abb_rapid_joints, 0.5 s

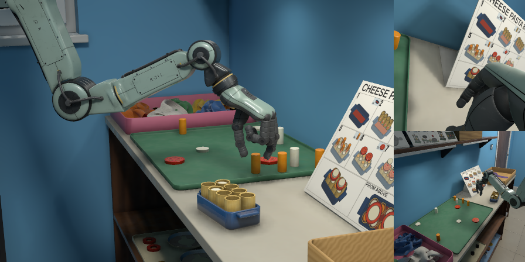R joints 54 14 101 -6 -79 9, 423 -469 103, -1 1 -100, 45 -90 -1, 22, tips 19 27 149, 20 85 150, 8 52 89, -13 49 80. Torso joints 755. Base. Camera -686 -1455 501, 66 71 -23, 73 -68 -2
MoveAbsJ [53.5,13.9,101.2,-6.3,-79.2,9.1], vmax, fine, tool0;
g_MoveTo 21.6;
Set_thumb [19.2,27.4,148.7];
Set_index [19.6,84.6,150.1];
Set_middle [8.4,51.7,89.2];
Set_ring [-13.3,48.6,79.5];
Set_torso [755.0];
Set_base [0.0,0.0,0.0];

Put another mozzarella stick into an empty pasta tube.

MoveAbsJ [44.5,19.5,93.0,-7.2,-76.4,10.9], vmax, fine, tool0;
g_MoveTo 21.5;
Set_thumb [19.3,27.5,148.7];
Set_index [19.8,85.0,150.0];
Set_middle [8.3,51.9,89.4];
Set_ring [-13.2,48.1,79.0];
